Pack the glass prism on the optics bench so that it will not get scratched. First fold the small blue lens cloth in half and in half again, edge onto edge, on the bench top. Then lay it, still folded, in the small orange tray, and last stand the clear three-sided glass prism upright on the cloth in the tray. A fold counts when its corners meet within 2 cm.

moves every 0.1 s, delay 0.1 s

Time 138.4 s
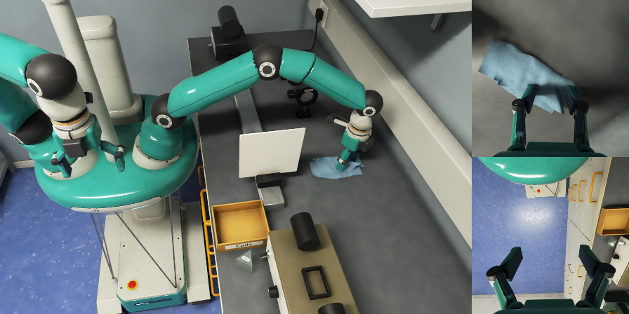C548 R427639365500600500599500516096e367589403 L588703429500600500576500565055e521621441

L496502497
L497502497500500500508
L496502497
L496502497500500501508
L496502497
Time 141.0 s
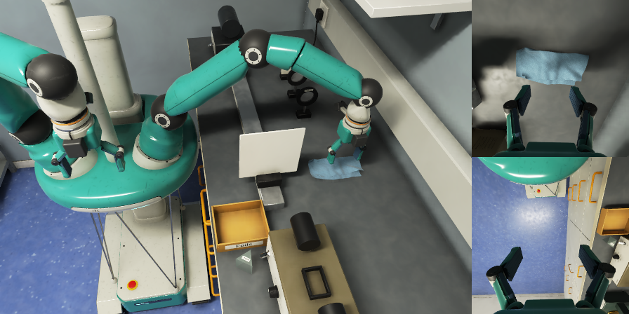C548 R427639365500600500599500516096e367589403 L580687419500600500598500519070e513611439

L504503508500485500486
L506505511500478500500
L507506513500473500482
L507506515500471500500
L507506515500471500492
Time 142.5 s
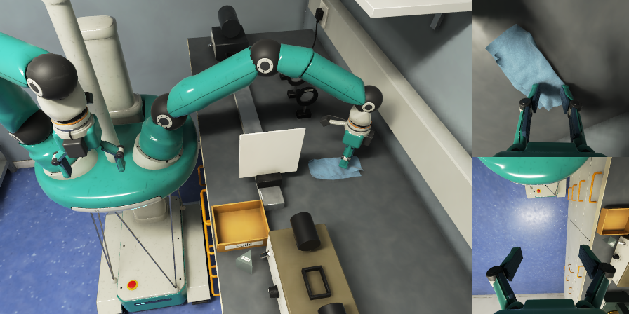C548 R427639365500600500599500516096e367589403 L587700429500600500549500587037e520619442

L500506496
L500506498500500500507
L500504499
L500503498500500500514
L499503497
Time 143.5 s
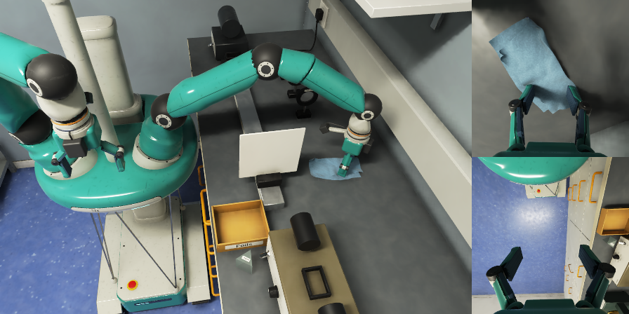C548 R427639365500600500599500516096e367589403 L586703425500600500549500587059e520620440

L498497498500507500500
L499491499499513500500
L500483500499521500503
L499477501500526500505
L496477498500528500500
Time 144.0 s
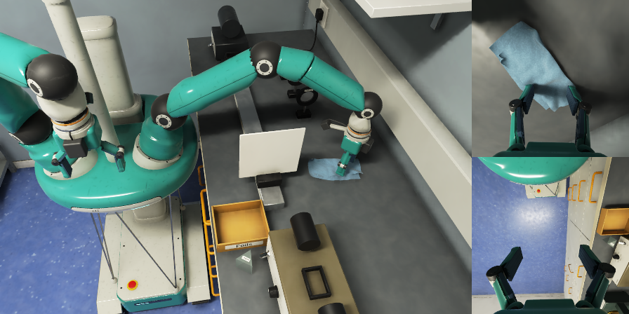C548 R427639365500600500599500516096e367589403 L586700424500600500565500576059e519619440

L493479494500528500503
L490482492500528500500
L488483491500527500500
L490487492500522500500
L493491494500515501500
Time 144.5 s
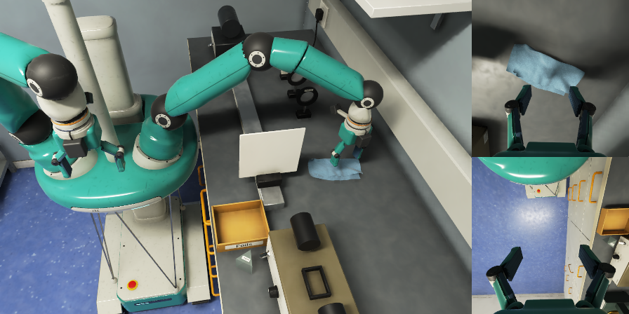C548 R427639365500600500599500516096e367589403 L582690421500600500594500534067e514613440

L496495497500508501500
L498497499500504500503
hold
hold
hold
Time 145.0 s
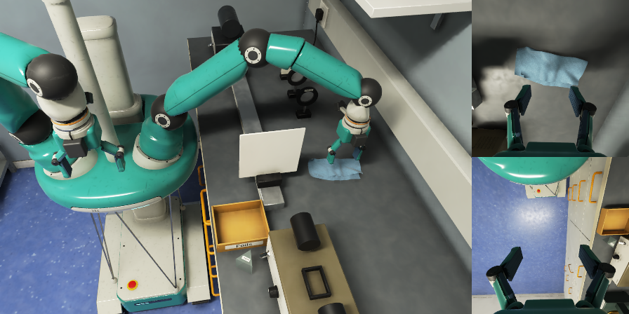C548 R427639365500600500599500516096e367589403 L580687419500600500598500519070e513611439

hold
L500499500
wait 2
L498507496500508500492
L495515492500517500486
L494522489500522501500
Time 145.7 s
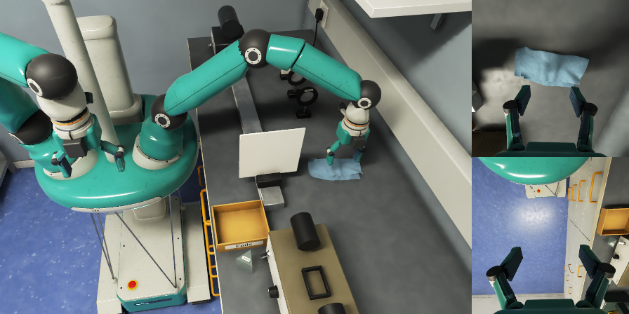C548 R427639365500600500599500516096e367589403 L579691418500600500600500508070e513611439

L494524490500522501500
L496523494500514500500
L498519498
L500514500
L500511500500500500506
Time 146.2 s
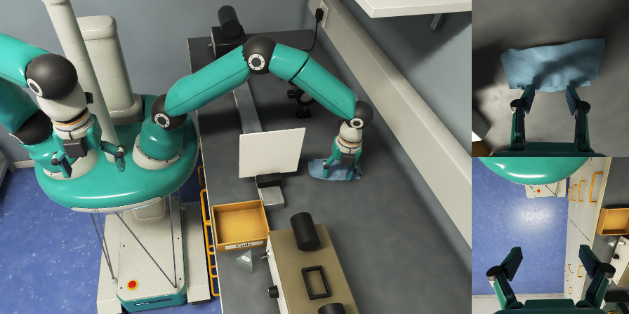C548 R427639365500600500599500516096e367589403 L577701415499600500599501487056e515614437

L500506500
L498503500500500500512
L498503501
L497502501500500500507
L496502501
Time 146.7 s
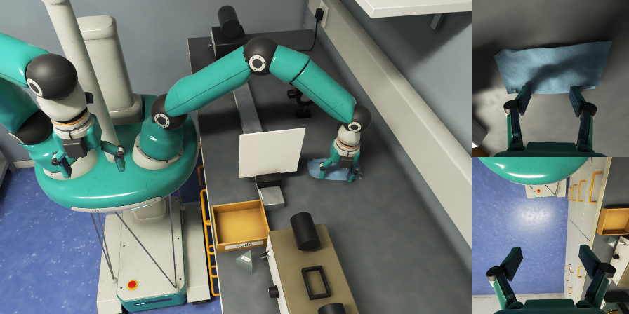C548 R427639365500600500599500516096e367589403 L577704415500600500599500486071e516615437

L496501501
L496502501
hold
L498502500
hold
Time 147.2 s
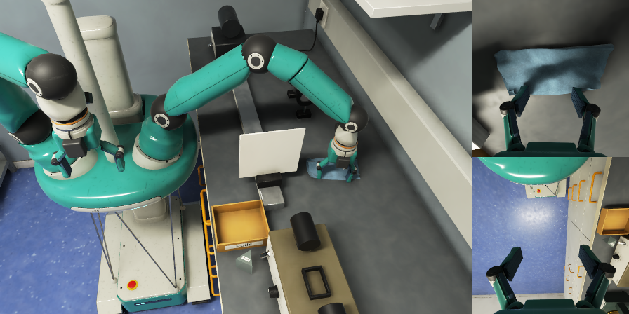C548 R427639365500600500599500516096e367589403 L575704415500600500599500486075e515614437

hold
L499492500500498501490
L499481501500497501490
L501468503500496500490
L501463506500496500500
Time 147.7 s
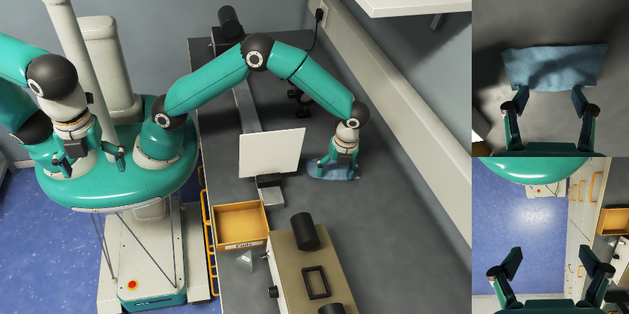C548 R427639365500600500599500516096e367589403 L575699415499600500599501489073e514612437

L501467508499496500471
L501476509500496500500
L502485506
L501492503
L500497502500500500500
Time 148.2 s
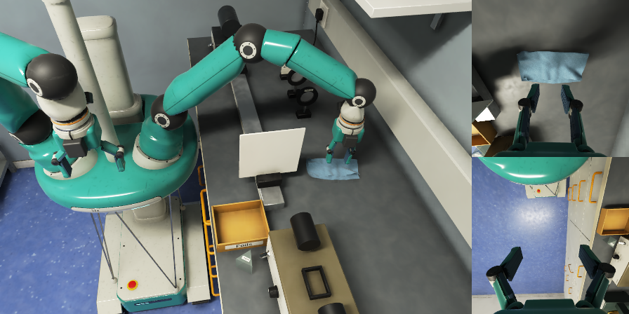C548 R427639365500600500599500516096e367589403 L576686418500600500600500495040e510608440

hold
hold
hold
L501503510500499500490
L502507521500499500480
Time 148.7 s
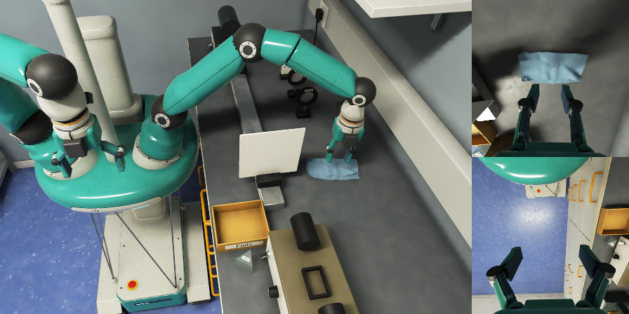C548 R427639365500600500599500516096e367589403 L576687420500600500600500495040e510608440

L502511531500499500500
L502513535500498500472
L502514533500498500500
L502515526
L502516512500499500500
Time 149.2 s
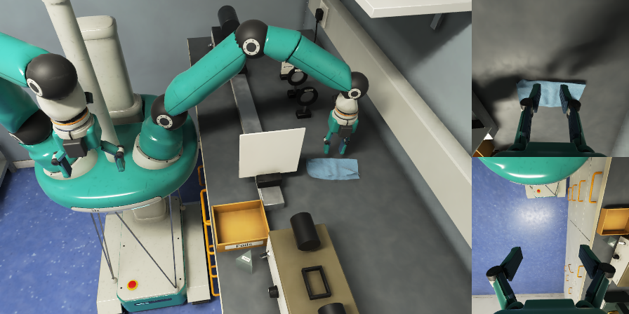C548 R427639365500600500599500516096e367589402 L577693435500600500600500498029e511608445

L500515499
L500511492
L500507491
L500505492
L500505493
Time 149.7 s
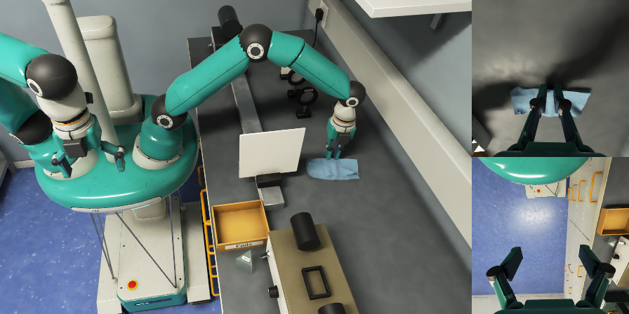C548 R427639365500600500599500516096e367589403 L577700434500600500600500499012e513611445

L499506494
L499507495
hold
L500501499500500500504
L500495499
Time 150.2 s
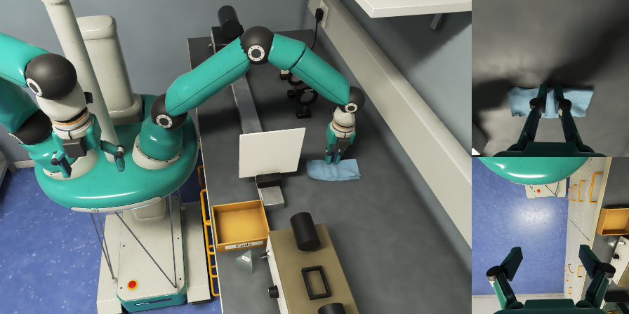C548 R427639365500600500599500516096e367589403 L577702432500600500600500499012e514612444

L500488498500500500509
L500484493
L500486488500500500505
L500490485
L500494486
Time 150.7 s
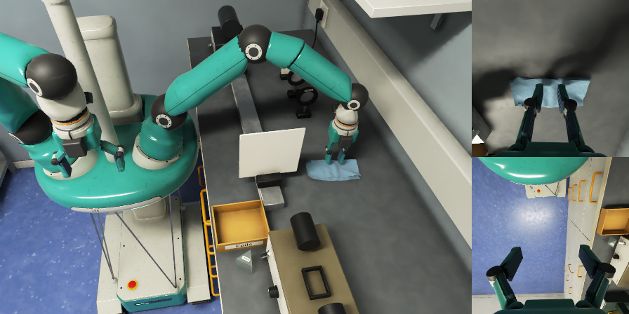C548 R427639365500600500599500516096e367589403 L577697428500600500600500499026e513610443

L500496491
L500498495
hold
hold
hold
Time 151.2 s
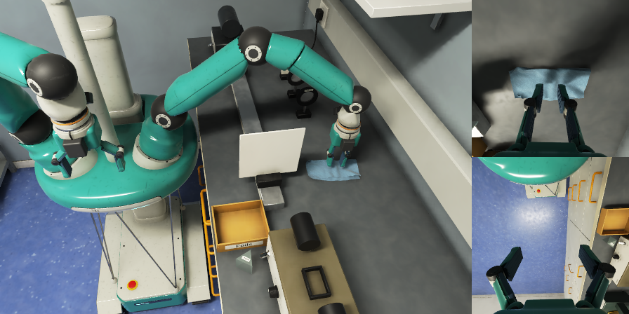C548 R427639365500600500599500516096e367589403 L577696424500600500600500499026e513610441

L499505499500499500500
L499511497500497500500
L500513497
L500510498
L500508499
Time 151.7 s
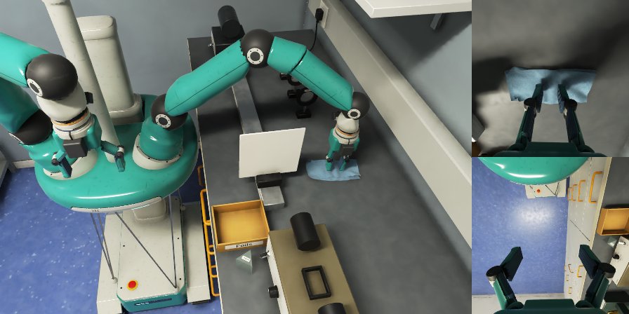C548 R427639365500600500599500516096e367589403 L577700423500600500600500501026e514612441

L500506500
L500503500
L500502500500499500490
L500502499
L500502499500500500490
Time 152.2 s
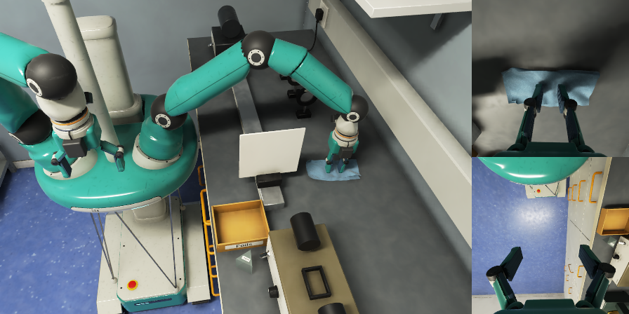C548 R427639365500600500599500516096e367589403 L577702423500600500600500502025e515613440

L500502499500500500490
L500502499500500501492
L500502498500500501492
L500502498500501500494
hold
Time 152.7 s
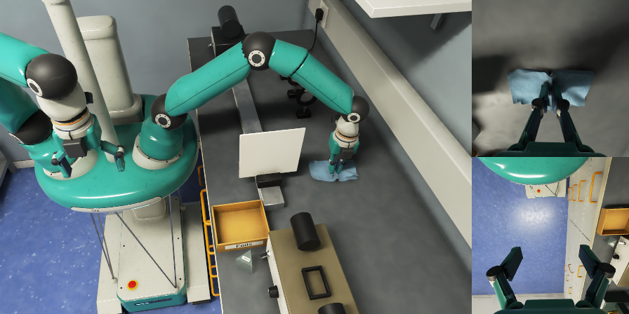C548 R427639365500600500599500516096e367589403 L577702422500600500600500502007e515613440

L499500499
L499492500
L500483501500500500500
L502475501500500495500
L505474501500500490500
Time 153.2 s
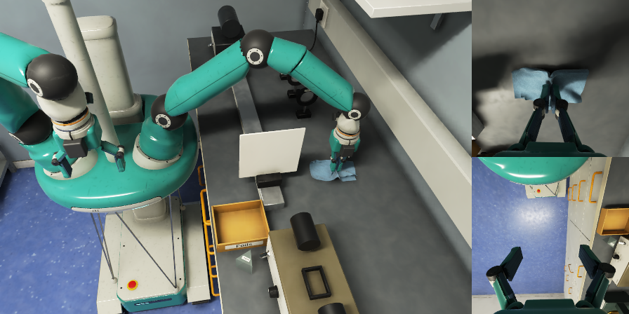C548 R427639365500600500599500516096e367589403 L577697422503600500600497502003e512610440

L507476501500500483500
L509478501500500478500
L510477501500500476500
L510478501501500476500
L508482501501500480500
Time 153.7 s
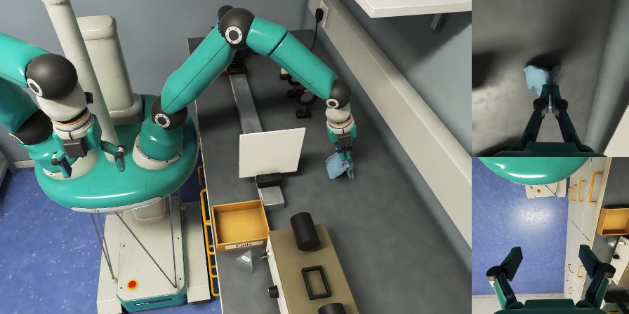C548 R427639365500600500599500516096e367589402 L582686422536593501593464502003e502600443

L506487499500500486500
L504491500500500492500
L502495500500500496500
hold
hold
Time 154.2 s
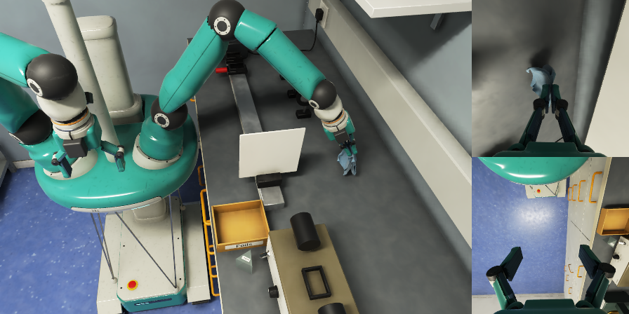C548 R427639365500600500599500516096e367589402 L584681422553585501585447501003e495596445

L500499501
hold
hold
hold
L494499502499499506500
L486499504499498513500
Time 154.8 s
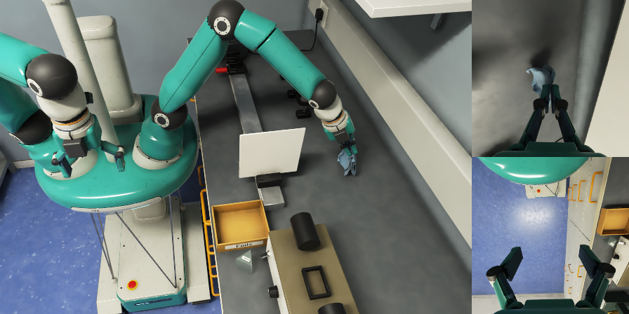C548 R427639365500600500599500516096e367589403 L584681422553585501585447501003e495596445

L480499504498498520500
L477499504498498523500
L476499503497497525500
L475498503497497526500
L474498504498498526500
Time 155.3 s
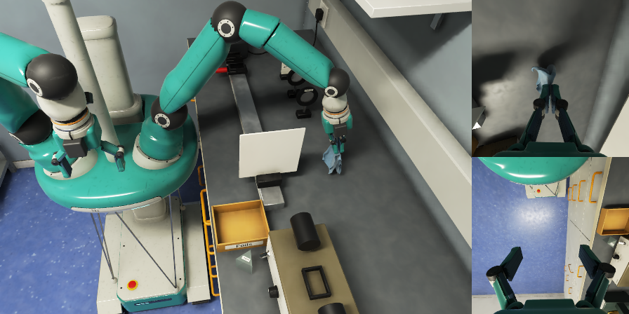C548 R427639365500600500599500516096e367589403 L574681424521598500598479507003e498598445

L474498504498498525500
L475497504498497525500
L475497504498497526500
L475498505498497526500
L476498505498497525500
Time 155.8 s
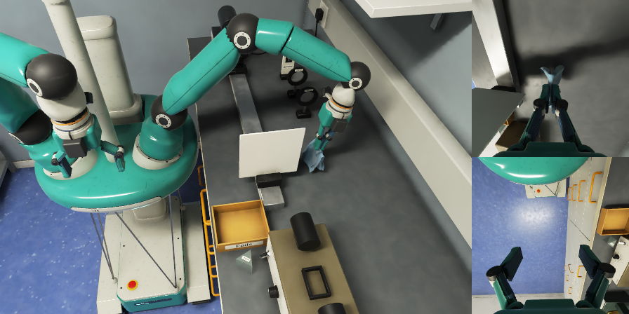C548 R427639365500600500599500516096e367589403 L560680426476597495596525511002e507605444

L480497504498498521500
L485498503498499515500
L491498502499499509500
L495499501500499505500
hold
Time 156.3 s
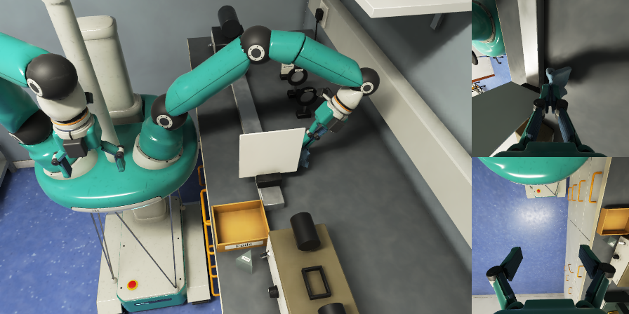C548 R427639365500600500599500516096e367589403 L551679427446584491583554513002e514612444

hold
hold
L505505501500500502500
L511512502500500503500
L518515504
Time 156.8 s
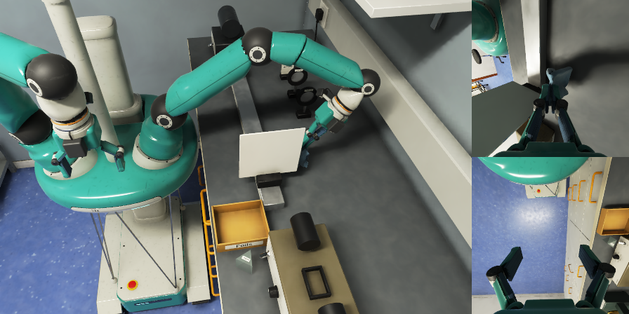C548 R427639365500600500599500516096e367589403 L551680427444582491581557513002e516613444

L522514506
L525512508500500498500
L526511509500500496500
L526512509501500493500
L524514509501500491500
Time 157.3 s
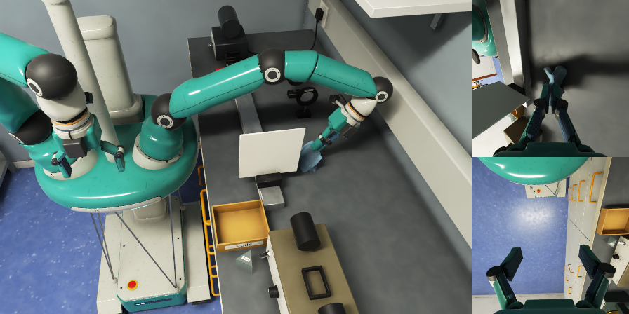C548 R427639365500600500599500516096e367589403 L563688431445583491582556513002e525628444

L522515508502500488500
L520517508503500485500
L516516506503500484500
L512514505502500484500
L509512503502500486500
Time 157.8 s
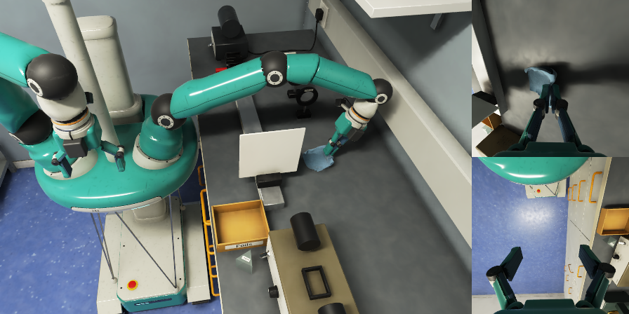C548 R427639365500600500599500516096e367589403 L575697435467594495593534515002e524626445

L506509502502500489500
L503505501501500493500
L502502501501500496500
hold
hold
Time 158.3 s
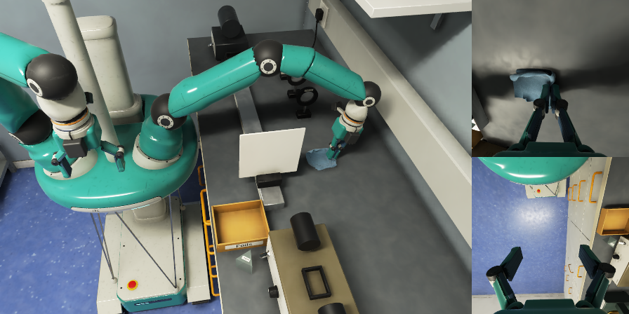C548 R427639365500600500599500516096e367589403 L578701436481598497597519516002e521621445

hold
hold
L496489499500500498500
L493478498500500497500
L492469496500500497500
L491466494500500497500
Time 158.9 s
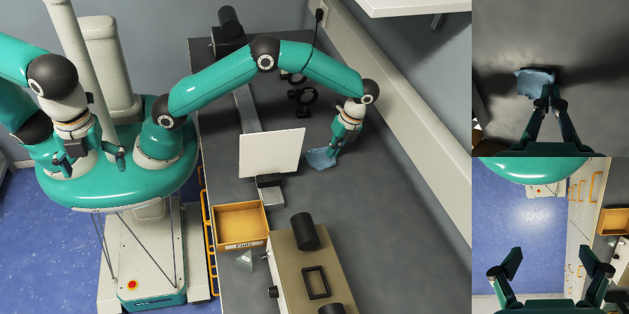C548 R427639365500600500599500516096e367589403 L576697435483599497597517516002e518617445

L492463489501500496500
L491462482501500496500
L489468470501500499500
L487476459501500502500
L486482451501500504500
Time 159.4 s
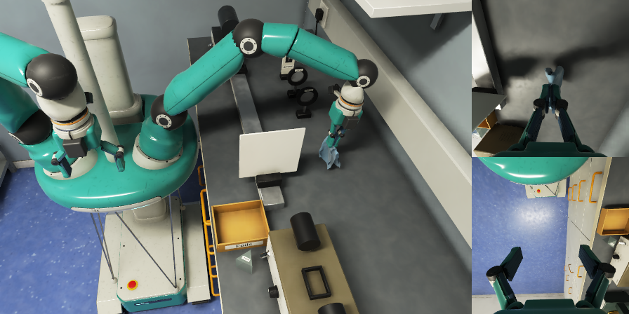C548 R427639365500600500599500516096e367589402 L571679427489599499598511516002e509607443

L484485449500500505500
L478485451500500505500
L473485455500500505500
L466485460500500504500
L459486465500500504500
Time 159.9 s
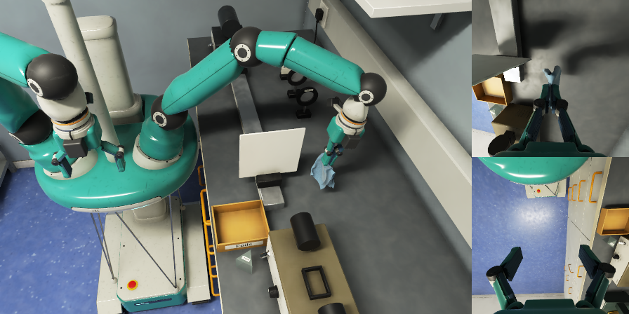C548 R427639365500600500599500516096e367589403 L561671401481598500597518516002e508607433

L454487472500500505500
L451489477500500505500
L449492480500500505500
L447495481501499504500
L447499481501499504500
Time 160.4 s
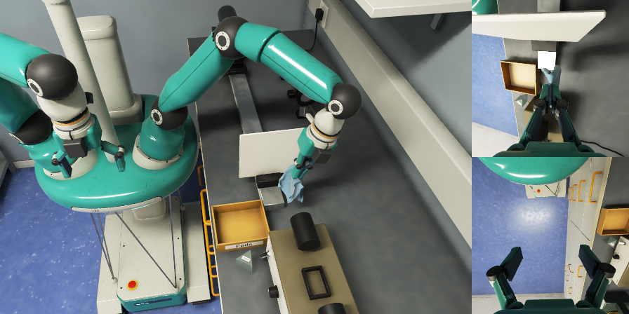C548 R427639365500600500599500516096e367589402 L537665386474597501595525517002e498599432

L448503481500500505500
L449508482500500505500
L451512483500500505500
L462511487500500504500
L474508491
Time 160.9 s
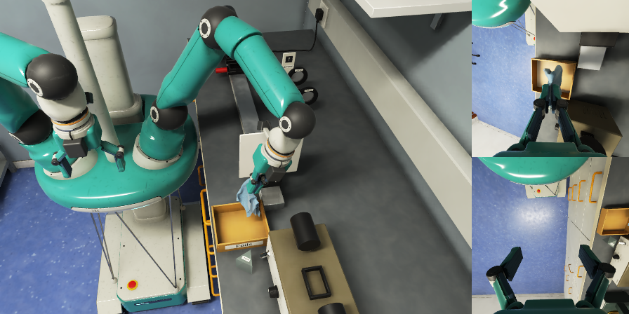C548 R427639365500600500599500516096e367589402 L509668376467595503593532518002e491595433

L486505496
L493502499500500501500
hold
hold
hold
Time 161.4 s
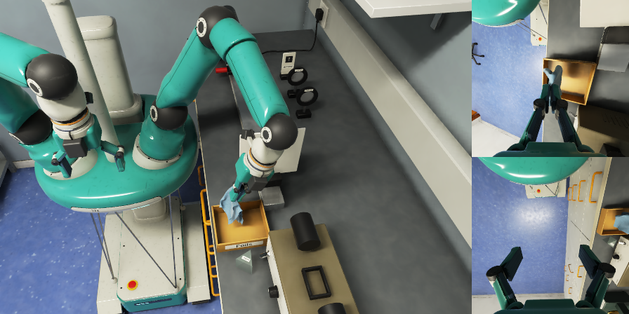C548 R427639365500600500599500516096e367589403 L501671373465594503593534518002e490594432

L500499500
hold
hold
L500500500500500501500
L496507501500499504500
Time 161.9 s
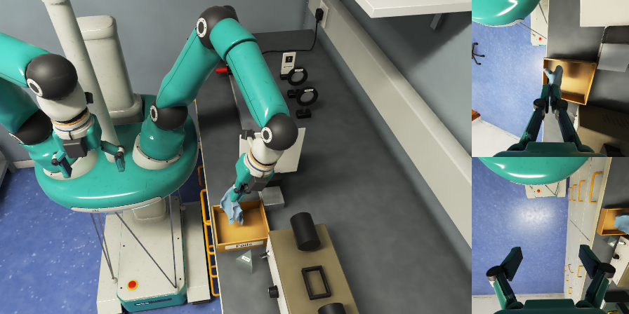C548 R427639365500600500599500516096e367589403 L501671373465594503592534518002e490594432

L491514501501498507500
L487519500501498511500
L486519499501498513500
L488518499500498514500
L493516499499498513500
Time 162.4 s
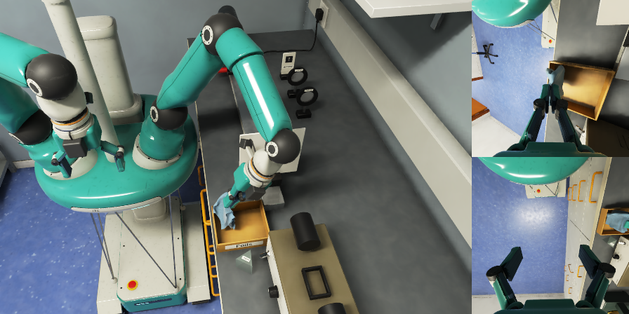C548 R427639365500600500599500516096e367589403 L497679373452587503586547521002e494597428

L503514501498499508500
L513513502498500502500
L519513503499501496500
L521514503500501491500
L519516502500501487500
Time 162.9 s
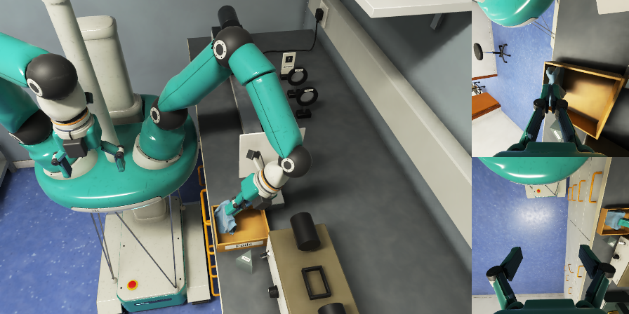C548 R427639365500600500599500516096e367589403 L500687373443582501580556520002e499602424

L516517501500502484500
L512516500500502484500
L509515500501501485500
L506513500500501488500
L503509500500501491500
